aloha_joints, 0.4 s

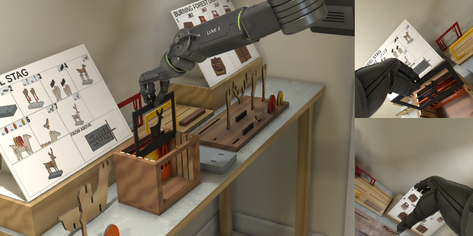R joints 126 27 -99 112 -94 81 -95, 474 -25 519, 0 0 -100, 100 0 0, 81, tips 13 -10 103, 18 89 104, 3 89 105, -11 90 102, -24 88 86. L joints 83 113 -109 124 49 -26 38, 364 473 261, 14 2 -99, -99 -7 -15, 0, tips 13 -34 103, 21 -43 105, 5 -44 105, -8 -36 47, -18 -35 42. Torso joints 877. Base. Camera -469 1533 763, 54 -75 -38, -82 -57 -5
[1.448, 1.976, -1.900, 2.159, 0.852, -0.459, 0.656, 0.00, 0.013, -0.034, 0.103, 0.021, -0.043, 0.105, 0.005, -0.044, 0.105, -0.008, -0.036, 0.047, -0.018, -0.035, 0.042, 2.200, 0.470, -1.735, 1.951, -1.648, 1.418, -1.654, 1.00, 0.013, -0.010, 0.103, 0.018, 0.089, 0.104, 0.003, 0.089, 0.105, -0.011, 0.090, 0.102, -0.024, 0.088, 0.086, 0.877, 0.000, 0.000, 0.000]

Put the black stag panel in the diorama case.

[1.512, 1.942, -2.035, 2.123, 0.692, -0.421, 0.772, 0.00, 0.018, -0.063, 0.087, 0.015, -0.027, 0.097, 0.004, -0.029, 0.096, -0.008, -0.037, 0.047, -0.018, -0.035, 0.043, 2.200, 0.470, -1.735, 1.951, -1.648, 1.418, -1.654, 1.00, 0.013, -0.010, 0.103, 0.018, 0.089, 0.104, 0.003, 0.089, 0.105, -0.011, 0.090, 0.102, -0.024, 0.088, 0.086, 0.877, 0.000, 0.000, 0.000]
